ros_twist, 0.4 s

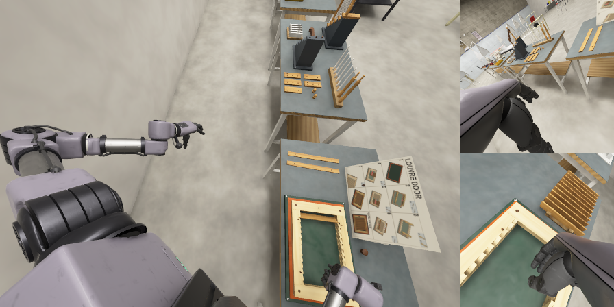R 358 -439 93, 44 28 -85, -69 -50 -52, 14, tips 15 32 124, 22 61 126, 5 61 126, -11 40 66, -27 37 59. L 362 438 260, 0 0 -100, -100 0 0, 96, tips 15 12 123, 26 -105 124, 5 -106 125, -16 -106 122, -40 -102 103. Base. Camera 204 40 954, 30 27 -92, 67 -74 0

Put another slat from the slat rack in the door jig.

right_twist: {linear: {x: -0.207, y: -0.133, z: 0.001}, angular: {x: -0.17, y: 0.25, z: 0.00}}
right_gripper: {position: 0.014}
right_thumb: {thumb_x: 0.000, thumb_y: 0.000, thumb_z: 0.000}
right_index: {index_x: 0.000, index_y: 0.000, index_z: 0.000}
right_middle: {middle_x: 0.000, middle_y: 0.000, middle_z: 0.000}
right_ring: {ring_x: 0.000, ring_y: 0.000, ring_z: 0.000}
right_little: {little_x: 0.000, little_y: 0.000, little_z: 0.000}
left_twist: {linear: {x: 0.000, y: 0.000, z: 0.000}, angular: {x: 0.00, y: 0.00, z: 0.00}}
left_gripper: {position: 0.096}
left_thumb: {thumb_x: 0.000, thumb_y: 0.000, thumb_z: 0.000}
left_index: {index_x: 0.000, index_y: 0.000, index_z: 0.000}
left_middle: {middle_x: 0.000, middle_y: 0.000, middle_z: 0.000}
left_ring: {ring_x: 0.000, ring_y: 0.000, ring_z: 0.000}
left_little: {little_x: 0.000, little_y: 0.000, little_z: 0.000}
cmd_vel: {linear: {x: 0.000, y: 0.000}, angular: {z: 0.000}}
